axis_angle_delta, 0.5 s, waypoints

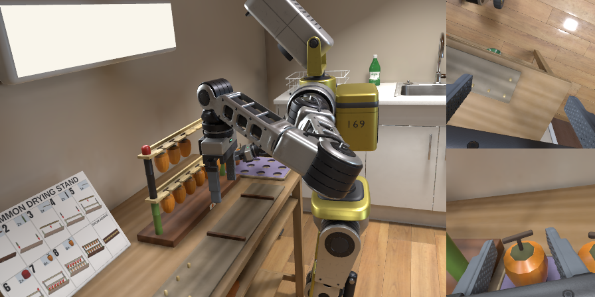R 498 -506 858, 96 16 -24, 16 -99 0, 59. L 220 400 1132, 0 0 -100, 0 100 0, 110. Base. Camera -46 1175 1489, 30 -90 -31, -95 -29 -9

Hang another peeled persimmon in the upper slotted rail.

right position: -0.1 0.0 -2.8; rotation: -0.02 0.04 -1.00 0.5
left position: 0.0 0.0 0.0
base: 0.0 0.0 0.0
